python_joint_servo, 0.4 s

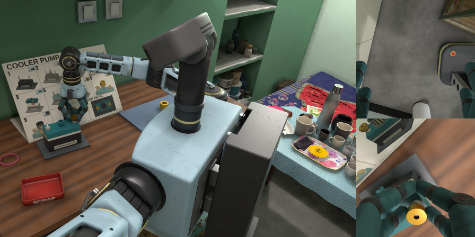R joints 83 34 -77 71 -98 97 8, 575 -215 115, -1 0 -100, -88 -47 1, 0, tips 18 -5 130, 19 6 130, -19 19 130, -19 -17 131. L joints 30 119 -27 112 -64 87 -83, 337 472 221, 0 0 -100, 0 -100 0, 112, tips 19 66 131, 19 -66 131, -19 -66 131, -19 66 131. Torso joints 639. Base. Camera -160 576 811, 32 -78 -55, -89 -44 11
right.servo_j([1.454, 0.599, -1.344, 1.237, -1.715, 1.693, 0.132])
right.gripper.move(0.000)
right.move_thumb(0.018, -0.005, 0.130)
right.move_index(0.019, 0.006, 0.130)
right.move_middle(-0.019, 0.019, 0.130)
right.move_ring(-0.019, -0.017, 0.131)
left.servo_j([0.531, 2.082, -0.468, 1.949, -1.120, 1.518, -1.455])
left.gripper.move(0.112)
left.move_thumb(0.019, 0.066, 0.131)
left.move_index(0.019, -0.066, 0.131)
left.move_middle(-0.019, -0.066, 0.131)
left.move_ring(-0.019, 0.066, 0.131)
torso.move(0.639)
base.move(0.000, 0.000, 0.000)

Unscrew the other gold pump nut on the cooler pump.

right.servo_j([1.469, 0.565, -1.360, 1.192, -1.712, 1.685, -0.316])
right.move_thumb(0.018, 0.003, 0.126)
right.move_index(0.019, -0.007, 0.123)
right.move_middle(-0.019, 0.005, 0.125)
right.move_ring(-0.019, -0.002, 0.125)
